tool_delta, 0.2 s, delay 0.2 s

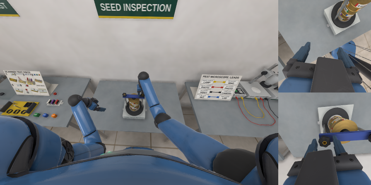R 31 686 469, 0 100 -1, -100 0 -6, 54. L -321 684 358, 28 91 31, 75 0 -66, 94. Base. Camera 1756, 0 81 59, 100 0 0

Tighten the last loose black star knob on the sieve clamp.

R500499500499499496449 L500500500 B500500500
